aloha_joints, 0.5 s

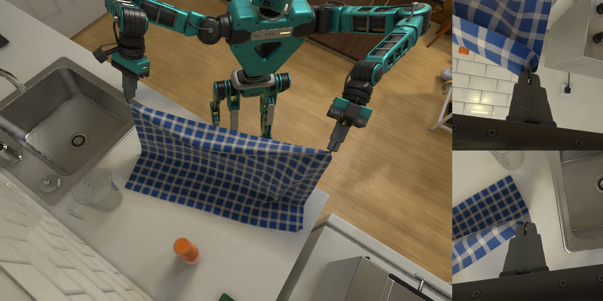R joints 40 114 -11 112 98 -98 -124, 316 -508 295, 30 -30 -91, -71 -71 0, 1. L joints 124 31 -109 93 -93 35 -142, 600 25 314, 70 -50 -51, 58 81 0, 2. Torso joints 211. Camera 865 -345 933, -44 12 -89, 19 98 4
[2.170, 0.537, -1.905, 1.615, -1.621, 0.618, -2.486, 0.02, 0.700, 1.983, -0.192, 1.948, 1.708, -1.704, -2.165, 0.01, 0.211]

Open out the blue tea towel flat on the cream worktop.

[2.158, 0.583, -1.929, 1.735, -1.539, 0.725, -2.536, 0.05, 0.958, 2.099, -0.654, 2.185, 1.920, -1.623, -2.115, 0.00, 0.211]
